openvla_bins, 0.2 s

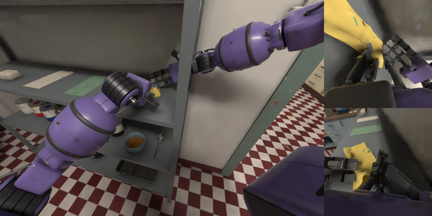R -39 -136 604, -86 18 48, 42 -29 86, 0. L -67 -80 548, 15 -14 98, 39 -90 -19, 24. Camera 1232, 0 -78 -62

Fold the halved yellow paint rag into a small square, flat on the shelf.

128 128 128 128 128 128 0 128 124 127 128 128 128 47
